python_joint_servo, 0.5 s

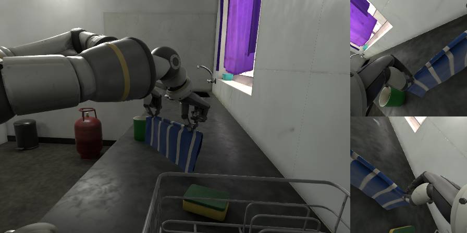R joints 121 -7 -78 45 -106 59 -169, 814 176 972, 4 3 -100, 74 67 5, 0, tips 14 34 103, 15 46 104, 5 38 53, -8 36 47, -18 35 43. L joints -16 125 44 115 66 -77 101, 681 321 970, 4 4 -100, -74 -67 -5, 0, tips 13 -34 102, 14 -46 103, 5 -38 52, -9 -36 47, -18 -35 42. Torso joints 130. Camera 799 -380 1141, -6 97 -24, 100 7 2
right.servo_j([2.115, -0.125, -1.357, 0.790, -1.858, 1.032, -2.941])
right.gripper.move(0.000)
right.move_thumb(0.014, 0.034, 0.103)
right.move_index(0.015, 0.046, 0.104)
right.move_middle(0.005, 0.038, 0.053)
right.move_ring(-0.008, 0.036, 0.047)
right.move_little(-0.018, 0.035, 0.043)
left.servo_j([-0.280, 2.174, 0.769, 1.998, 1.152, -1.337, 1.754])
left.gripper.move(0.000)
left.move_thumb(0.013, -0.034, 0.102)
left.move_index(0.014, -0.046, 0.103)
left.move_middle(0.005, -0.038, 0.052)
left.move_ring(-0.009, -0.036, 0.047)
left.move_little(-0.018, -0.035, 0.042)
torso.move(0.130)

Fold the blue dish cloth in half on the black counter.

right.servo_j([2.113, -0.125, -1.355, 0.787, -1.854, 1.030, -2.954])
right.move_thumb(0.014, 0.045, 0.099)
right.move_index(0.016, 0.035, 0.099)
right.move_ring(-0.009, 0.035, 0.047)
left.servo_j([-0.282, 2.174, 0.769, 1.997, 1.151, -1.335, 1.754])
left.move_thumb(0.014, -0.042, 0.099)
left.move_index(0.015, -0.039, 0.100)
left.move_middle(0.005, -0.038, 0.053)
